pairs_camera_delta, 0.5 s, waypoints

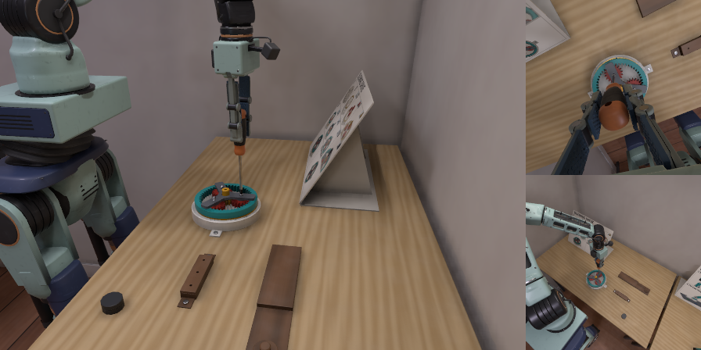R -48 -99 820, 1 91 42, -35 40 -85, 31. Base. Camera 466, -1 -91 -42

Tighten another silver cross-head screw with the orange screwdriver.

position x=+0 y=-5 z=+0 rotation rx=-0.6 ry=-15.9 rz=-7.1 grip=-11 | base forward=+0 left=+0 turn_left=+0.0
